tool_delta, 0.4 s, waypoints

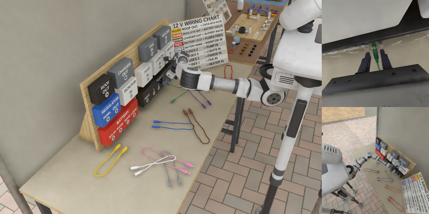R -11 982 1523, -44 87 23, 46 0 89, 28. Base. Camera 1051, -3 61 79, 100 4 0

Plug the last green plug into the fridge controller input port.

R487494460508500486500 B500500500
